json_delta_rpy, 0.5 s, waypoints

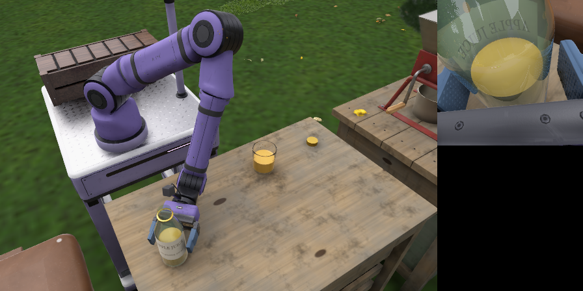R 755 -101 69, 70 -69 -17, -70 -71 0, 94. Camera 1242 -205 809, -67 35 -66, 50 87 -4

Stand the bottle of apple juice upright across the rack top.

{"arm": {"position": {"x": -8.4, "y": 7.9, "z": 1.3}, "rotation": {"roll": -0.1, "pitch": -0.3, "yaw": 0.0}}}
